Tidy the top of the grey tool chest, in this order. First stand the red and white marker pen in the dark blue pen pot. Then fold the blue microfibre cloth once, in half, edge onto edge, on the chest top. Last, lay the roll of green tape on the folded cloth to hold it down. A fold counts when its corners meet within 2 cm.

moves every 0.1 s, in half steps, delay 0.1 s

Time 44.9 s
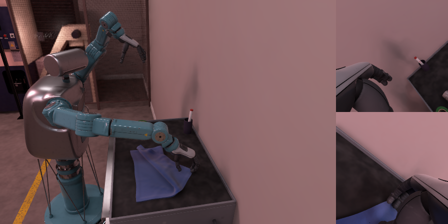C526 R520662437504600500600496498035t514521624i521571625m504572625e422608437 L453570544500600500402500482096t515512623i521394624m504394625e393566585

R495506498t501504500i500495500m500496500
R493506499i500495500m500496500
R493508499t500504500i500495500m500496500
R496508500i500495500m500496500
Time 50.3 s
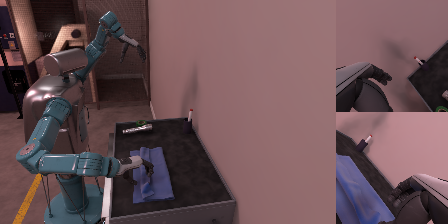C526 R475647407533593519580462546041t515519624i521575625m504574625e379629412 L453570543500600500402500482096t515512623i521394624m504394625e393566585

hold
hold
R503500507497492499500
R508500518493484499500
R512500527488476499500
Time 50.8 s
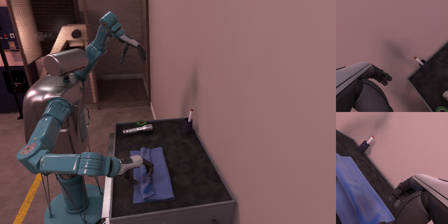C526 R476647408532593519577463551041t515519624i521575625m504574625e381627412 L453570543500600500402500482096t515512623i521394624m504394625e393566585

R515502533487470500500
R517502536487468500500
R517502538484468499500
R516502539484466499500
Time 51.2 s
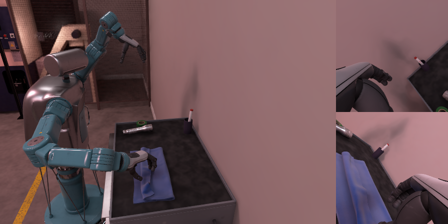C526 R479647415529594516563469571041t515519624i521575625m504574625e388619413 L453570543500600500402500482096t515512623i521394624m504394625e393566585

R517502538484466499500
R517500536485466500500e546468519
R517500536485466500500e548476522
R517502536485466500500e547480525
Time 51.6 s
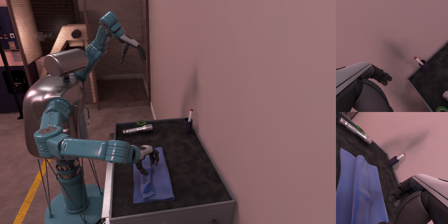C526 R483648423526596512543478588041t515519624i521575625m504574625e397613417 L453570543500600500402500482096t515512623i521394624m504394625e393566585

R517502538486466498500e546476528
R516502539486466498500
R515500537484466499500
R517502538484466499500
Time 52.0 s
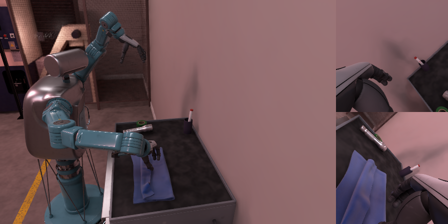C526 R486648431524597507519488597041t515519624i521575625m504574625e406608423 L453570543500600500402500482096t515512623i521394624m504394625e393566584

R518506540485468500500
R515524533487474501500
R509544524491482500500
R501554511
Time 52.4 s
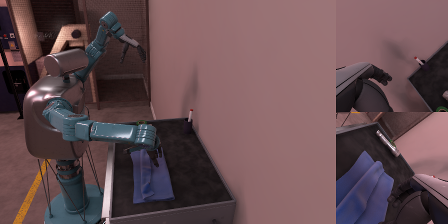C526 R489653438523597503500497600041t515519624i521575625m504574625e414607429 L453570544500600500402500482096t515512623i521394624m504394625e393566584

R491550500
R470532492
R449512490
R438498489
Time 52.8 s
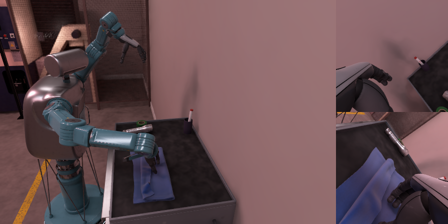C526 R484660437524597503499497600041t515519624i521575625m504574625e407610423 L453570543500600500402500482096t515512623i521394624m504394625e393566584

R434494486
R432490487
R432484487
R434472486
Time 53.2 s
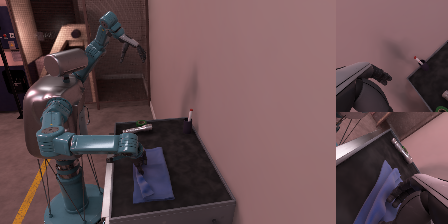C526 R471658435524597502500498600041t515519624i521575625m504574625e396614417 L453570543500600500402500482096t515512623i521394624m504394625e393566584

R439462486
R451462489
R464470492
R481482498
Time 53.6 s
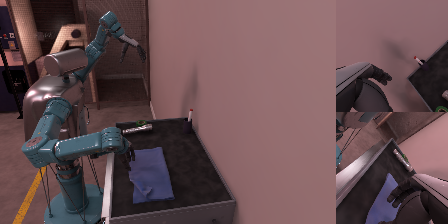C526 R459651432524597503500497600041t515519624i521575625m504574625e384623412 L453570543500600500402500482096t515512623i521394624m504394625e393566584

hold
R500500500
hold
hold
R501492522501506502500t500494500i500506500m500507500
